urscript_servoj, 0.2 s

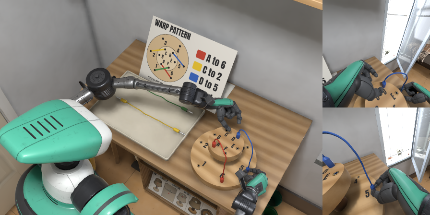R joints 90 88 -92 104 -90 16 -123, 592 -360 51, 35 67 -65, 89 -45 1, 0, tips 17 37 124, 16 59 126, 7 45 62, -10 43 56, -22 41 51. L joints 112 0 -88 63 77 -45 76, 630 -234 203, -5 -63 -78, -99 14 -4, 19, tips 15 -23 125, 15 -71 125, 6 -43 74, -10 -40 66, -22 -39 59. Torso joints 157. Base. Camera -52 -639 1356, 38 45 -80, 72 -69 -5
servoj([1.5740, 1.5435, -1.6109, 1.8183, -1.5654, 0.2717, -2.1515]) # right
rq_move(255) # right
set_thumb([0.017, 0.037, 0.124]) # right
set_index([0.016, 0.059, 0.126]) # right
set_middle([0.007, 0.045, 0.062]) # right
set_ring([-0.010, 0.043, 0.056]) # right
set_little([-0.022, 0.041, 0.051]) # right
servoj([1.9517, 0.0035, -1.5348, 1.1047, 1.3374, -0.7845, 1.3218]) # left
rq_move(205) # left
set_thumb([0.015, -0.023, 0.125]) # left
set_index([0.015, -0.071, 0.125]) # left
set_middle([0.006, -0.043, 0.074]) # left
set_ring([-0.010, -0.040, 0.066]) # left
set_little([-0.022, -0.039, 0.059]) # left
set_torso([0.157])
set_base([0.000, 0.000, 0.0000])

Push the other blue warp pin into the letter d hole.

servoj([1.5775, 1.5447, -1.6053, 1.8206, -1.5622, 0.2854, -2.1513]) # right
set_thumb([0.020, 0.076, 0.102]) # right
set_index([0.024, 0.019, 0.102]) # right
set_little([-0.021, 0.041, 0.051]) # right
servoj([1.9523, 0.0043, -1.5347, 1.1063, 1.3370, -0.7848, 1.3228]) # left
set_middle([0.007, -0.043, 0.074]) # left
set_base([0.000, 0.000, -0.0001])
